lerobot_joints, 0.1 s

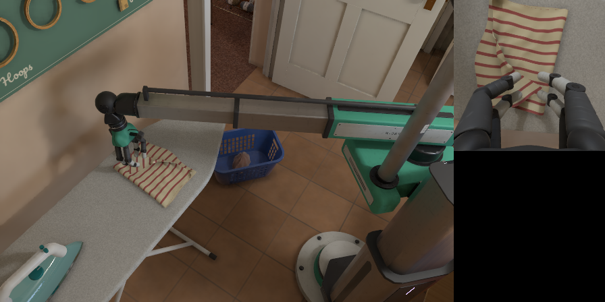R joints -75 265 281 10 -105 -69, 259 939 948, -23 -21 -95, -81 58 7, 26, tips 19 -21 147, 18 21 146, -18 21 147, -18 -21 147. Torso joints 852. Camera -599 818 2054, 60 -15 -79, -20 -98 3
{"j1.pos": -75.0, "j2.pos": 264.8, "j3.pos": 281.2, "j4.pos": 10.0, "j5.pos": -105.3, "j6.pos": -68.9, "grip.pos": 21, "thumb_x.pos": 18.6, "thumb_y.pos": -21.0, "thumb_z.pos": 146.7, "index_x.pos": 18.4, "index_y.pos": 21.4, "index_z.pos": 146.4, "middle_x.pos": -18.4, "middle_y.pos": 21.2, "middle_z.pos": 146.6, "ring_x.pos": -18.4, "ring_y.pos": -21.3, "ring_z.pos": 146.5, "t1.pos": 851.6}

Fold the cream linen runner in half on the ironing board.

{"j1.pos": -75.0, "j2.pos": 264.7, "j3.pos": 281.1, "j4.pos": 10.0, "j5.pos": -105.3, "j6.pos": -68.9, "grip.pos": 21, "thumb_x.pos": 18.6, "thumb_y.pos": -21.2, "thumb_z.pos": 146.8, "index_x.pos": 18.4, "index_y.pos": 21.8, "index_z.pos": 146.5, "middle_x.pos": -18.4, "middle_y.pos": 21.3, "middle_z.pos": 146.5, "ring_x.pos": -18.4, "ring_y.pos": -21.8, "ring_z.pos": 146.4, "t1.pos": 838.8}
